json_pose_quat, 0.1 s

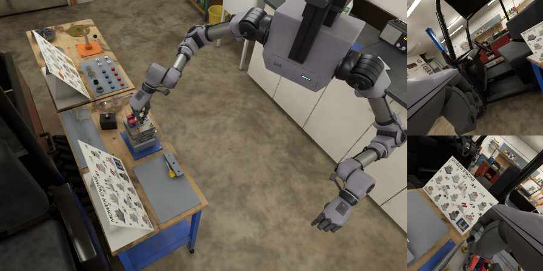R 438 -494 264, 0 -1 -100, 99 -16 0, 2, tips 15 34 124, 21 59 126, 5 44 66, -12 41 59, -27 39 53. L 435 359 280, 32 -14 -94, -94 9 -34, 0, tips 21 -44 80, 20 -47 125, 5 -44 74, -11 -40 66, -27 -37 60. Base. Camera 1036 167 1256, -55 -30 -78, -57 81 9
{"right": {"position": [0.438, -0.494, 0.264], "rotation": [0.003, 0.762, 0.647, -0.005], "gripper": 0.002, "thumb": [0.015, 0.034, 0.124], "index": [0.021, 0.059, 0.126], "middle": [0.005, 0.044, 0.066], "ring": [-0.012, 0.041, 0.059], "little": [-0.027, 0.039, 0.053]}, "left": {"position": [0.435, 0.359, 0.280], "rotation": [0.074, -0.653, 0.736, -0.164], "gripper": 0.000, "thumb": [0.021, -0.044, 0.080], "index": [0.020, -0.047, 0.125], "middle": [0.005, -0.044, 0.074], "ring": [-0.011, -0.040, 0.066], "little": [-0.027, -0.037, 0.060]}, "base": [0.000, 0.000, 0.000]}

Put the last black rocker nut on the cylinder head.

{"right": {"position": [0.436, -0.512, 0.264], "rotation": [0.003, 0.706, 0.708, -0.004], "gripper": 0.000, "thumb": [0.016, 0.035, 0.124], "index": [0.021, 0.057, 0.124], "middle": [0.005, 0.044, 0.068], "ring": [-0.012, 0.041, 0.062], "little": [-0.027, 0.039, 0.055]}, "left": {"position": [0.436, 0.359, 0.280], "rotation": [0.075, -0.653, 0.736, -0.163], "thumb": [0.021, -0.045, 0.081], "index": [0.021, -0.047, 0.125]}}
